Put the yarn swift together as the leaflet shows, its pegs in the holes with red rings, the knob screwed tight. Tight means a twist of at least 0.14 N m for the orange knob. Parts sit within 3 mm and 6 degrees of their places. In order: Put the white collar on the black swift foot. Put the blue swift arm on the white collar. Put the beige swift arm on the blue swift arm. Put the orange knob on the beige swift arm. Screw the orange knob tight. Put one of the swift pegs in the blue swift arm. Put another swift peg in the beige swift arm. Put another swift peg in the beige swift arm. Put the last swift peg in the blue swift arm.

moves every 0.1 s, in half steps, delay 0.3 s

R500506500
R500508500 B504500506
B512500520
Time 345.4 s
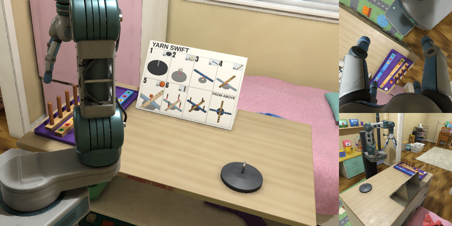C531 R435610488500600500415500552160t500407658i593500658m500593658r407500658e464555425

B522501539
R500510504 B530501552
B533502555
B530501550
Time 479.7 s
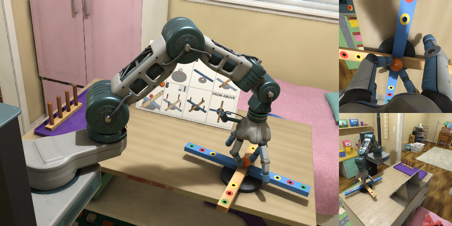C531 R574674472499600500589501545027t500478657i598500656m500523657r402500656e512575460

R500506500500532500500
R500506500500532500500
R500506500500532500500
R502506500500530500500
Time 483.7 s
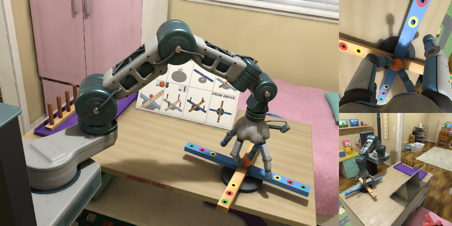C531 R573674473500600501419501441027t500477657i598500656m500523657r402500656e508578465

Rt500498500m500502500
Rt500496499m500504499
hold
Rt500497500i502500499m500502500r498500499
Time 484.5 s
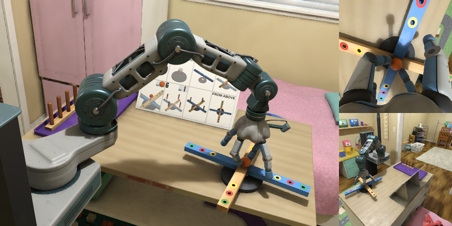C531 R573673473500600501420501441036t500473657i599500655m500527657r401500655e508578465

Ri510500493r491500492
Ri508500493r495500495
Rr497500497
Rr498500498
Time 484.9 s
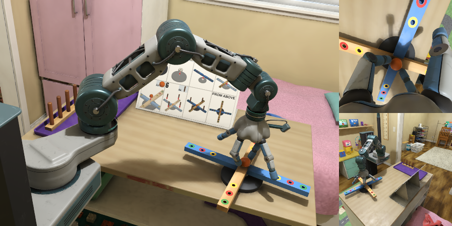C531 R573673473500600501420501441037t500472657i617500644m500528658r381500642e508578465

hold
Ri501500499
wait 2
R500508500500486500500
R500508498500462500500
R500508498500444500500
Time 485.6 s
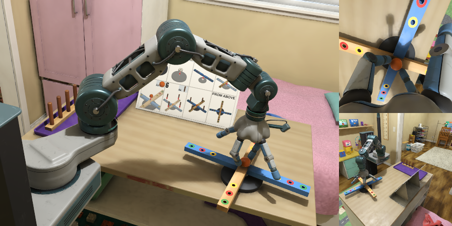C531 R573673473500600501420501441037t500472657i624500638m500528658r376500638e508578465

R502508498500438500500
R502506500500438500500
R502506498500440500500
R502508498500440500500
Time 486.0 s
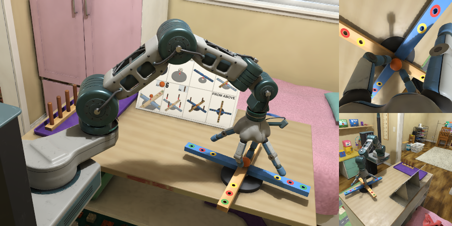C531 R573673473500600501441501419037t500472657i624500638m500528658r376500638e508578465

R502508500500438500500
R502508500500438500500
R500508500500438500500
R498508500500438500500
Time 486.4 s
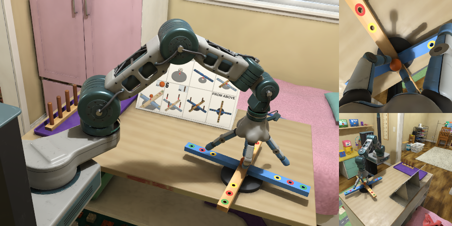C531 R574673472500600501483501401037t500472657i624500638m500528658r376500638e509577464

R498508500500438500500
R500508500500440500500
R502508500500440500500
R500508500500438500500
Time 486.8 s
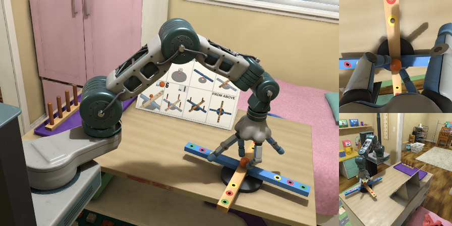C531 R573673473499600500530501405037t500472657i624500638m500528658r376500638e510577463

R500508500500438500500
R500506500500440500500
R500508500500440500500
R500508500500438500500
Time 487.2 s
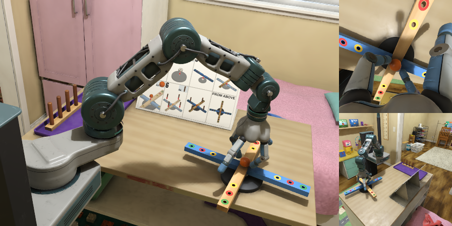C531 R574673472499600500570501428037t500472657i624500638m500528658r376500638e510576463

R500508500500438500500
R500508498500440500500
R500508498500440502500
R500508500500438502500
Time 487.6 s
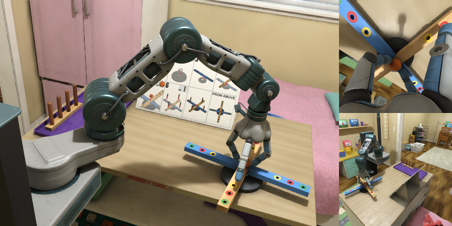C531 R574673473500600500594500467037t500472657i624500638m500528658r376500638e511576462

R500508500500438500500
R498508500500438500500
R498506500500438500500
R500508500500440500500
